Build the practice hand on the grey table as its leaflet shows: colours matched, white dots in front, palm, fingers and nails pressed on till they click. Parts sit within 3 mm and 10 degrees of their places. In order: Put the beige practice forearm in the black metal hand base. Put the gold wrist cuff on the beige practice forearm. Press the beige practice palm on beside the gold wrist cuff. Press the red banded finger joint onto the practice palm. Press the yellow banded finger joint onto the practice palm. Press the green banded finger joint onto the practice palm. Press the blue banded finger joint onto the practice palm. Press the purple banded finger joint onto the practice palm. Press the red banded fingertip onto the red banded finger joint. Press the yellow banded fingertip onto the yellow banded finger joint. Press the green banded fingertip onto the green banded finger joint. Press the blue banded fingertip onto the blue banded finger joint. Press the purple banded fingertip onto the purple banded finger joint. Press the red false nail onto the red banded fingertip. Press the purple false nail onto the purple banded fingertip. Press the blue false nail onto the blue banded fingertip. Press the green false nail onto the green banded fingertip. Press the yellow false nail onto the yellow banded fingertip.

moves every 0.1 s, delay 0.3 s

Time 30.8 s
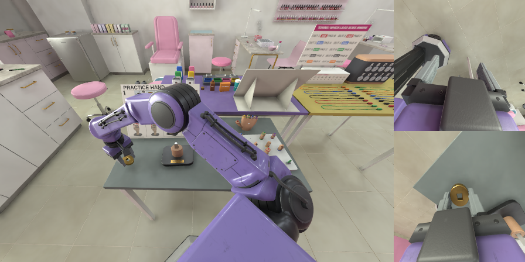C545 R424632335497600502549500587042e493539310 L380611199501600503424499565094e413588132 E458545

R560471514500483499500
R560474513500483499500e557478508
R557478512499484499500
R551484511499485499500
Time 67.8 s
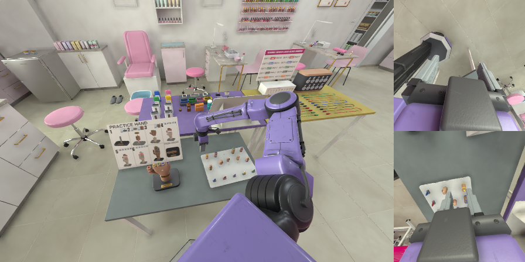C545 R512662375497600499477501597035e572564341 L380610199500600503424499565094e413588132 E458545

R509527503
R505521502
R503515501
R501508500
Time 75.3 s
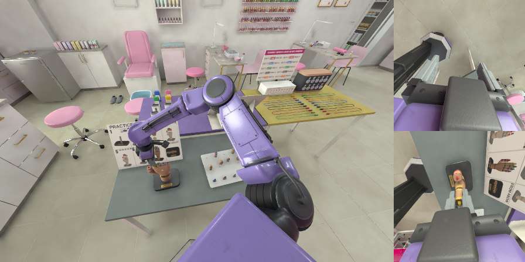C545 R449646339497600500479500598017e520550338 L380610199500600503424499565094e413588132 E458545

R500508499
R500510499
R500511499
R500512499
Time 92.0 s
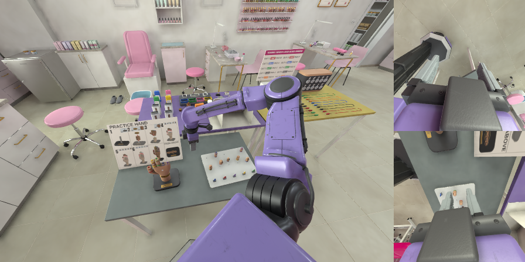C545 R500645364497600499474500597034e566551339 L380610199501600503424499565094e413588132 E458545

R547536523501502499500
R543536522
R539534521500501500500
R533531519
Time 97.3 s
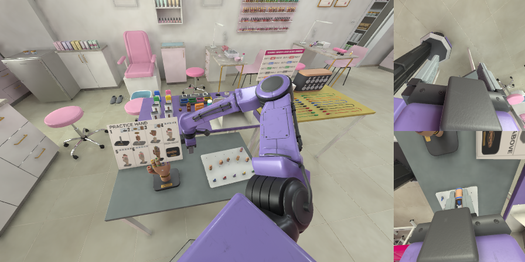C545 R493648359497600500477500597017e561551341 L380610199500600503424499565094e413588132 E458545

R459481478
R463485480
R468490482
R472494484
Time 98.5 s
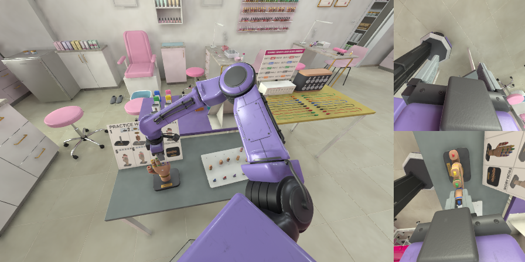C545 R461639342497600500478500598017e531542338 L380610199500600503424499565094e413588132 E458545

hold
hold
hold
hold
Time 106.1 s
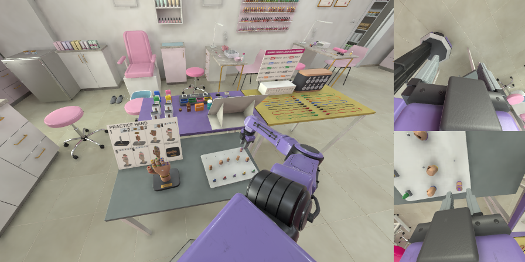C545 R585682394496600499477500597033e597602317 L380610199500600503424499565094e413588132 E458545

R502519499
R501525500
R500523501
R500518501
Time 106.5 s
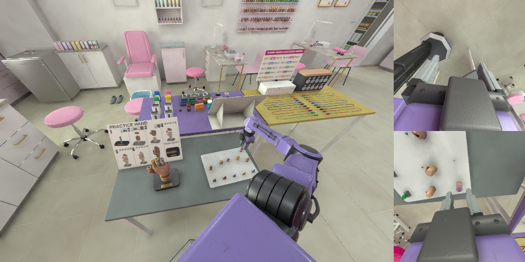C545 R585684394497600499477500597033e597602317 L380610199500600503424499565094e413588132 E458545

R500513501
R500507501
hold
R500501499
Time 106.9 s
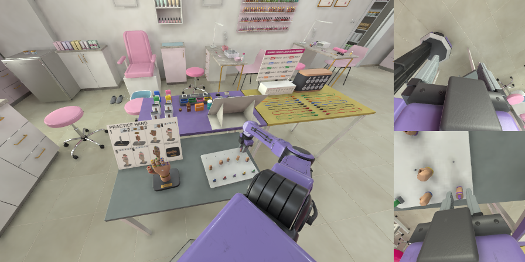C545 R585692394496600499477500597033e594606318 L380610199500600503424499565094e413588132 E458545

hold
hold
hold
R500500500500500500467
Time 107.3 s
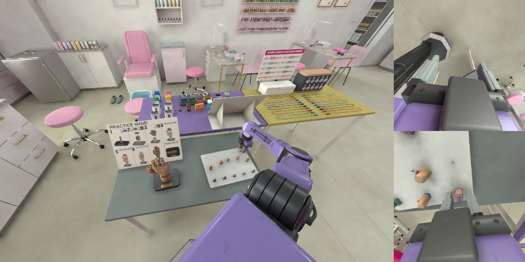C545 R585693394497600499477500597033e593607318 L380610199500600503424499565094e413588132 E458545

hold
hold
hold
hold
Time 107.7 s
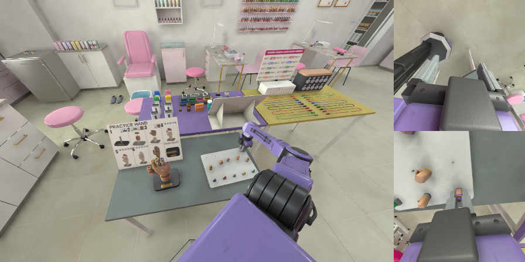C545 R585693394497600499477500597015e593607318 L380610199500600503424499565094e413588132 E458545

hold
R500498500e500503498
R499489500
R497478498
R486468494
R474464488e517478493
R462464483e514483492
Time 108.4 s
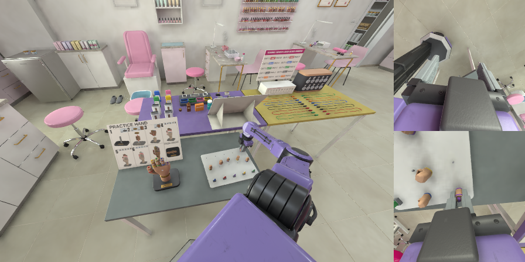C545 R585692394497600499477500597015e593608318 L380610199500600503424499565094e413588132 E458545

R456466480e511487493
R450469479e507489497
R447471478e503489502
R447472478e500488506
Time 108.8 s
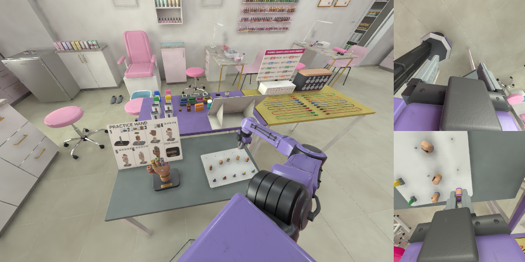C545 R577680391497600500477499597015e599600315 L380610199500600503424499565094e413588132 E458545

R448473478e498487509
R448474476e496485512
R448475475e494482515
R447475475e490476520
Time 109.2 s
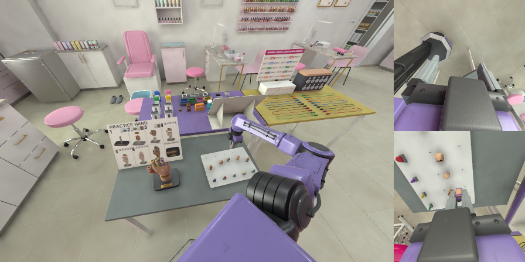C545 R559669383497600500477500597015e601596315 L380610199500600503424499565094e413588132 E458545

R446475477
R445476478
R445479478
R445479478500501500500
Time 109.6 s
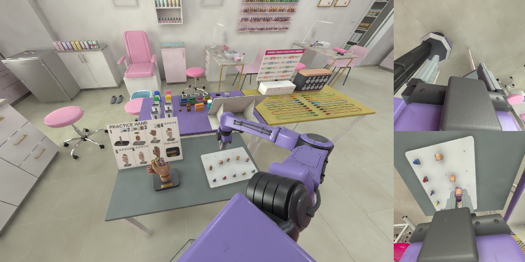C545 R540659374497600500477500597015e599589320 L380610199500600503424499565094e413588132 E458545

R446479478
R446478477
R446477476
R445478477e454469513
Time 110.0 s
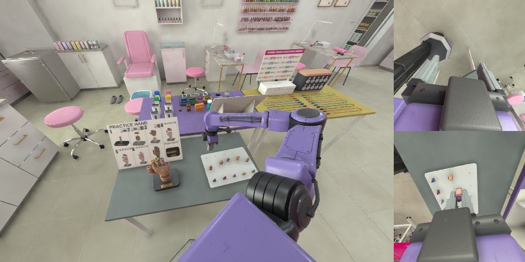C545 R520651366498600500477500597015e589570332 L380610199500600503424499565094e413588132 E458545

R445480477e453475510
R446483477
R447484477
R450486479
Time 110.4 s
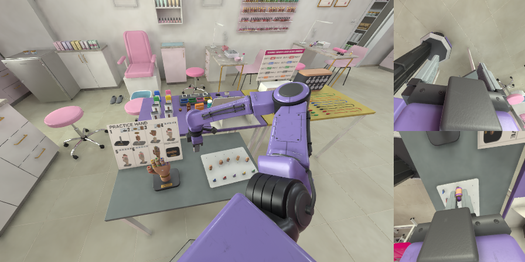C545 R500643358498600500478500597015e571554339 L380610199500600503424499565094e413588132 E458545

R455489481
R462493485e466494500
R468497488
R476502492
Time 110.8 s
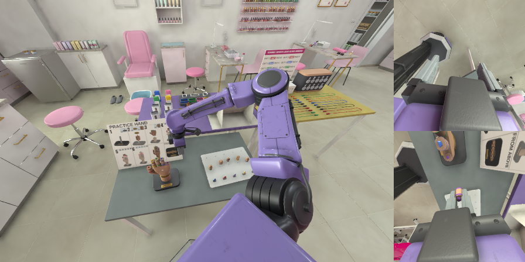C545 R481638349498600500478500597015e553546340 L380610199500600503424499565094e413588132 E458545

R483507494
R490509496
R496511498500501501500
R500510500
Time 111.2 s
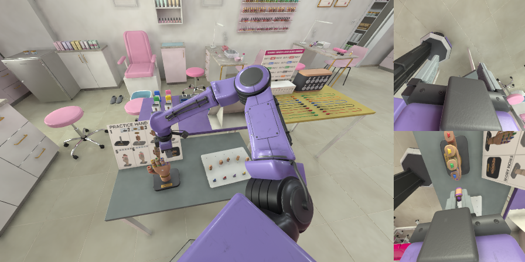C545 R469637344498600500478500597015e541544340 L380610199500600503424499565094e413588132 E458545

R501510500
R501507500
R500505500
hold
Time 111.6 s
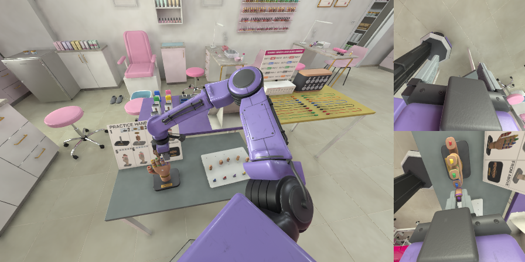C545 R467640343497600500479500598015e538546341 L380610199500600503424499565094e413588132 E458545

hold
hold
hold
hold
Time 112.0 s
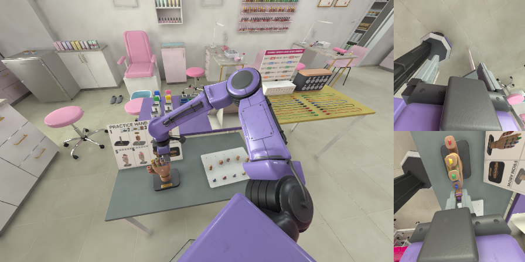C545 R467643343497600499479500598015e537546341 L380610199500600503424499565094e413588132 E458545

R500501500
R499503500
R499505500
R500507500
R500507500
R500507500
R500506500
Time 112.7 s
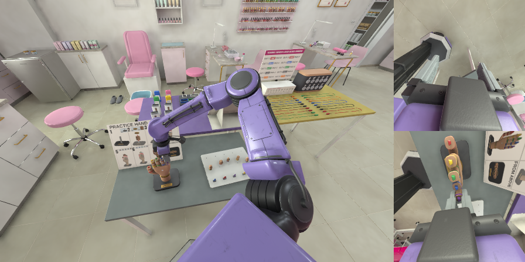C545 R466644343497600500479500598015e537547341 L380610199500600503424499565094e413588132 E458545

R501506500
R501506500
R501506500
R499507500
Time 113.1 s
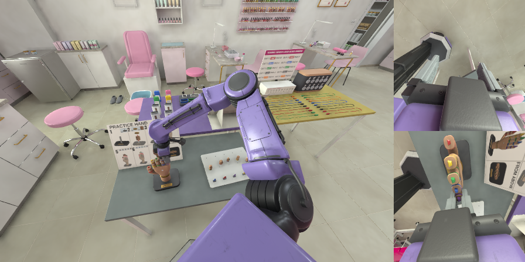C545 R466646343497600499479500598015e536548341 L380610199500600503424499565094e413588132 E458545

R499508500
R499509500
R500510500e500508503
R500512500
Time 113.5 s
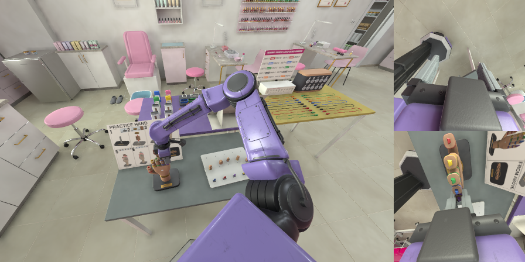C545 R466648343497600500478500598015e535549342 L380610199500600503424498565094e413588133 E458545

R500512501
R500512501
hold
R500510501
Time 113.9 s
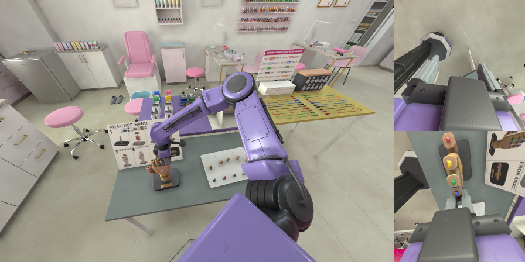C545 R466649343497600500479499598015e535550342 L380610199500600503424498565094e413588133 E458545

R498502503500500500500
R499502502499500500500
hold
R499502502500500500500
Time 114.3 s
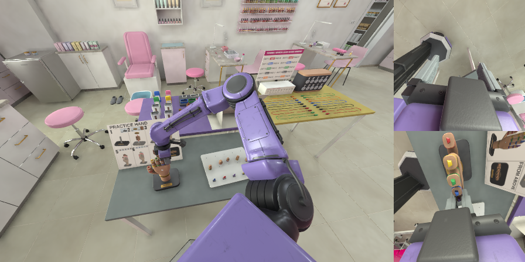C545 R466649344496600500479499598015e534550343 L380610200500600503424498565094e413588133 E458545

hold
hold
R499501501500500500500
hold
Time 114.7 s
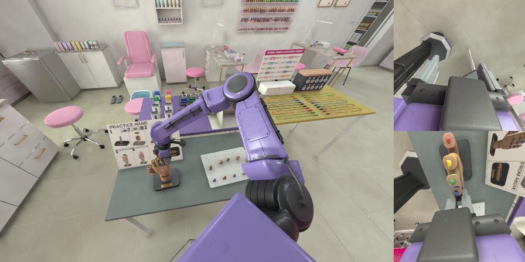C545 R466649343496600499478500598015e535550342 L380610199500600503424498565094e413588133 E458545

hold
hold
R500500500
hold
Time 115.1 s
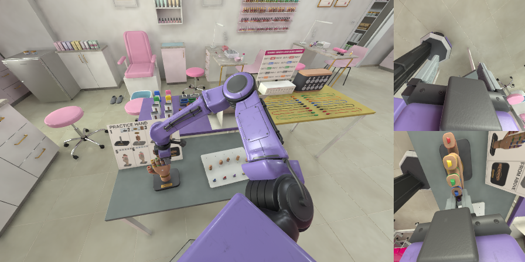C545 R467649343497600499478500598015e535550342 L380610199500600503424498565094e413588133 E458545

hold
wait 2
R500500500500500500523
hold
hold
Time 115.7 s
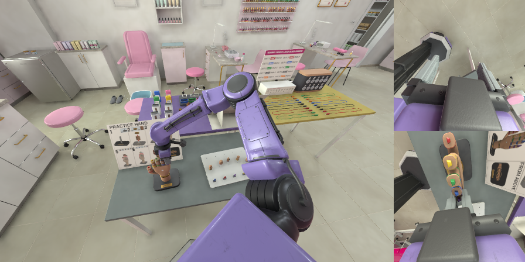C545 R467649343497600499478500598015e535550342 L380610199500600503424499565094e413588132 E458545

hold
R500495500
R500485501
R500471501
R502457501500499500500
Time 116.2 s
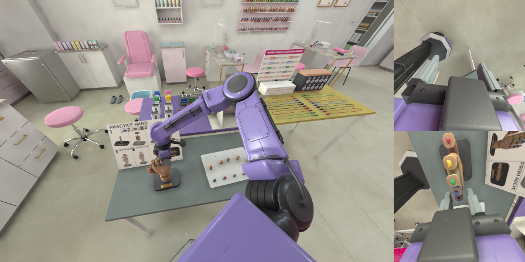C545 R467649343497600499478500598038e535550342 L380610199500600503424499565094e413588132 E458545

R509458503500494500500e522486495
R523475507500487500500e532498500
R535496510500481499500e539510504
R542511513500478499500
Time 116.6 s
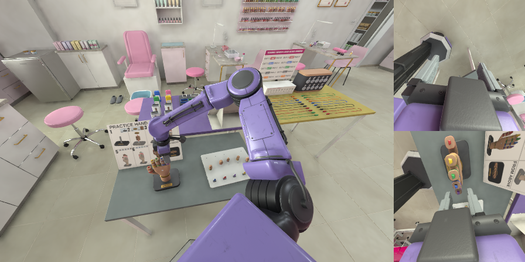C545 R467640343497600499478500598038e538545340 L380610199501600503424499565094e413588132 E458545

R543518514500477499500
R543521514500477500500
R542523514500477500500
R542524513500477499500
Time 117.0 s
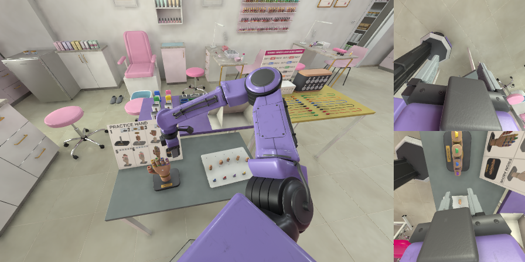C545 R477635347497600499458500591038e552547341 L380610199501600503424499565094e413588132 E458545

R543526514500477499500e539529494
R543527514500477499500
R543528514500477500500
R543527513500477500500
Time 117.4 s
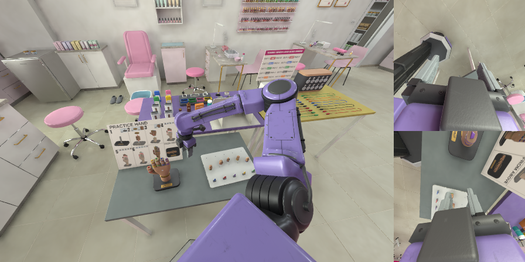C545 R493643353497600498434500575038e567555341 L380610199501600503424499565094e413588132 E458545

R543528512500477500500
R542529513500477499500
R542531514500477499500
R541532514501477500500
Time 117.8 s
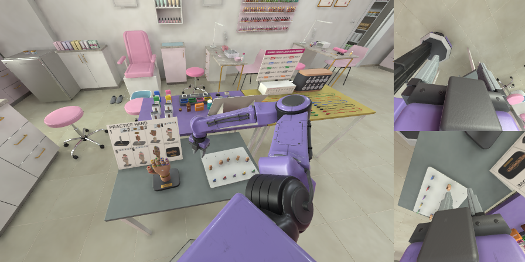C545 R509653359498600497415500552038e581566336 L380610199501600503424499565094e413588132 E458545

R540532513501478500500
R538531512501479500500
R536529512500481499500
R533528511500483499500
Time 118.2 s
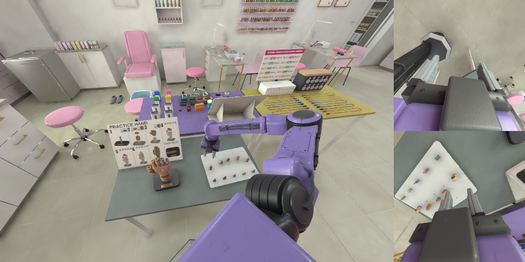C545 R524664364499600496403500525038e591576330 L380610199501600503424499565094e413588132 E458545

R527525510500486500500
R522523508500489500500
R516519506501492500500
R510515503501494500500
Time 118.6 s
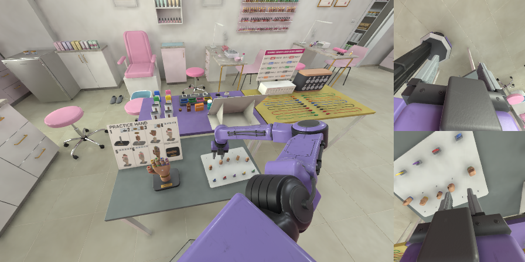C545 R537675369500600496400500500038e596581326 L380610199500600503424498565094e413588132 E458545

R505510502
R502506501
hold
R500501500500500500500
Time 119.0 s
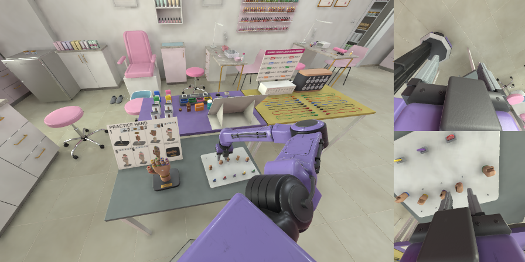C545 R544683372501600497401500488038e595581326 L380610199500600503424499565094e413588132 E458545

hold
hold
hold
R498507500
R496515500500501500500
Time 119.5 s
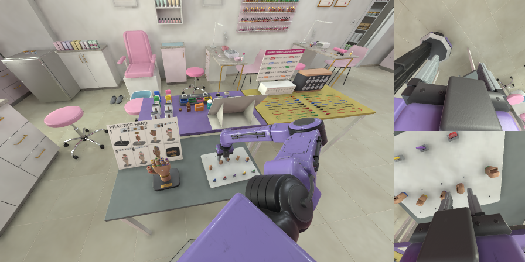C545 R544685372501600497401500487038e594580327 L380610199500600503424499565094e413588132 E458545

R496520501
R497519501
R499515500
R500510500
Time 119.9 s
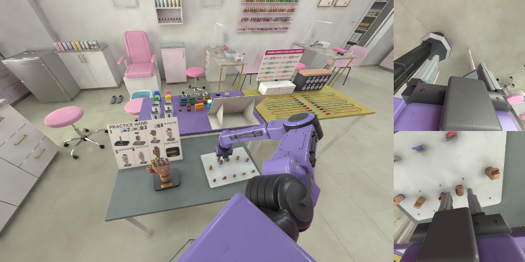C545 R543688372501600497401500488038e591577331 L380610199500600503424498565094e413588132 E458545

R501505499
R501502500
hold
hold
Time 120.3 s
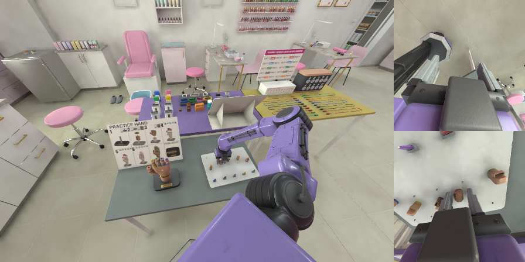C545 R543693372501600497401500488038e583575336 L380610199500600503424499565094e413588132 E458545

hold
R500500500500500500462
hold
hold
hold
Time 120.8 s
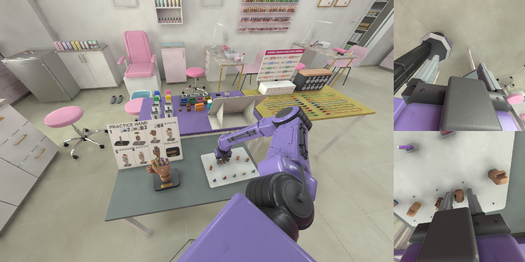C545 R543694372501600497401500488038e583575336 L380610199500600503424499565094e413588132 E458545

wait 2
R499494499
R497483499500501500500
R491471496500504500500
R481461493500508500500
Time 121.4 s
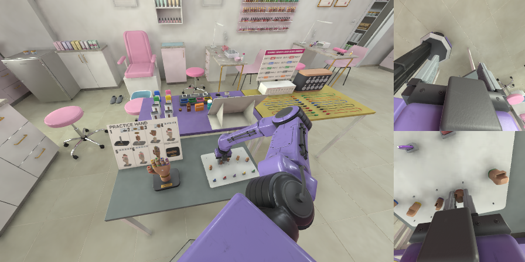C545 R543694372501600497401500488021e583575336 L380610199500600503424499565094e413588132 E458545

R470456490500512500500
R462454488500516500500
R457455486499518499500e494490506
R452456486499519499500e483480515
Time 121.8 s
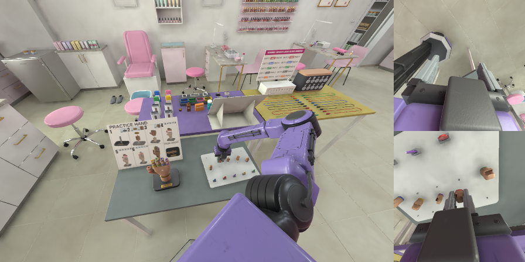C545 R540685371500600497400500492021e590576331 L380610199500600503424499565094e413588132 E458545

R450457486499519500500e473472519
R449459485499520500500e468468520
R449461484500521500500
R448462483500521500500
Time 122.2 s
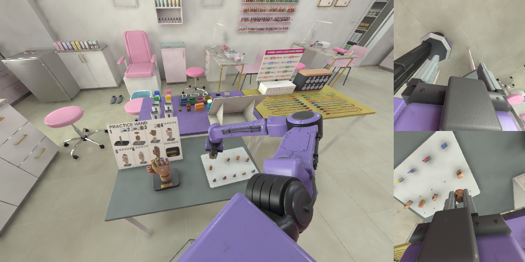C545 R525668366500600497401500514021e590574331 L380610199500600503424499565094e413588132 E458545

R447463483500521501500
R446463484499522501500
R446465483499522501500
R446467483500522500500e451470502
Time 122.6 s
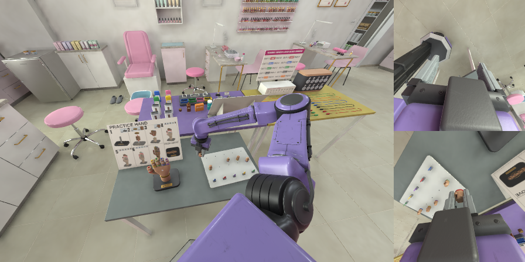C545 R507654360500600498408501539021e577562338 L380610199500600503424499565094e413588132 E458545

R446470483500522500500
R445473483500523500500
R445476483500523501500 L500500500
R445479482500523501500
